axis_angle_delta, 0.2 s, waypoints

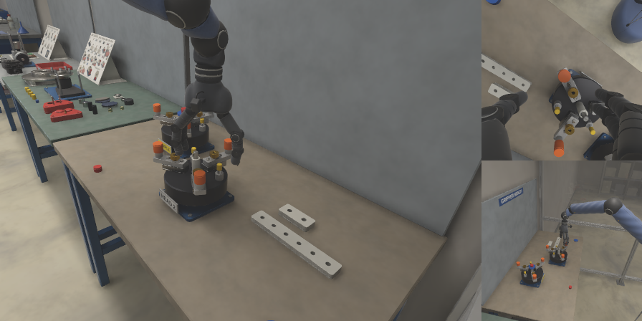R 578 -931 201, -1 2 -100, 9 100 2, 122, tips 0 -74 177, 15 70 178, -15 70 178. Base. Camera -48 -1140 540, 86 17 -48, 22 -97 5

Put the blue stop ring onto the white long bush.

position: -4.6 -3.5 -0.7; rotation: -0.81 0.54 -0.24 0.2; gripper: 10.6; thumb: 0.0 0.7 0.0; index: 0.0 -1.2 0.0; middle: 0.0 -1.2 0.0
base: 0.0 0.0 0.0
